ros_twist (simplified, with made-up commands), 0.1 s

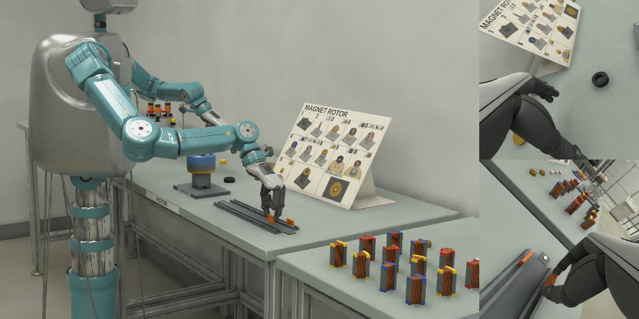R 557 -437 44, 0 0 -100, 55 -83 0, 11, tips 15 27 124, 16 63 126, 6 44 70. L 410 230 92, 0 0 -100, -94 34 0, 96, tips 15 13 123, 22 -106 124, 4 -106 125. Base. Camera 430 -2204 551, 2 98 -20, 100 -2 1

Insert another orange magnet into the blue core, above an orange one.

right_twist: {linear: {x: -0.069, y: 0.180, z: 0.052}, angular: {x: 0.00, y: -0.01, z: 1.19}}
right_gripper: {position: 0.000}
right_thumb: {thumb_x: 0.000, thumb_y: 0.000, thumb_z: 0.000}
right_index: {index_x: 0.000, index_y: 0.000, index_z: 0.000}
right_middle: {middle_x: 0.000, middle_y: 0.001, middle_z: -0.017}
left_twist: {linear: {x: 0.000, y: 0.000, z: 0.000}, angular: {x: 0.00, y: 0.00, z: 0.00}}
left_gripper: {position: 0.096}
left_thumb: {thumb_x: 0.000, thumb_y: 0.000, thumb_z: 0.000}
left_index: {index_x: 0.000, index_y: 0.000, index_z: 0.000}
left_middle: {middle_x: 0.000, middle_y: 0.000, middle_z: 0.000}
cmd_vel: {linear: {x: 0.000, y: 0.000}, angular: {z: 0.00}}
